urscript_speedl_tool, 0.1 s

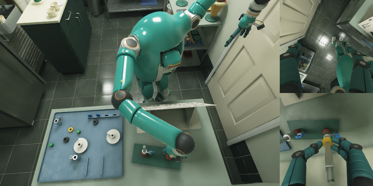R 138 765 108, 0 100 0, 99 0 -10, 21, tips 0 -18 146, 12 21 146, -12 19 146. L 539 579 701, 0 100 0, -83 0 -55, 126, tips 0 75 145, 12 -74 147, -12 -74 147. Base. Camera 939, -3 86 51, 100 3 0

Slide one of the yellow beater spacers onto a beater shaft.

speedl(in_tool([0.000, 0.000, 0.000, 0.00, 0.00, 0.00]), a=5) # right
rq_move(207) # right
set_thumb([0.000, -0.020, 0.002]) # right
set_index([0.000, 0.022, 0.000]) # right
set_middle([0.000, 0.021, 0.000]) # right
speedl(in_tool([0.000, 0.000, 0.000, 0.00, 0.00, 0.00]), a=5) # left
rq_move(0) # left
set_thumb([0.000, 0.000, 0.000]) # left
set_index([0.000, 0.000, 0.000]) # left
set_middle([0.000, 0.000, 0.000]) # left
set_base([0.000, 0.000, 0.00])
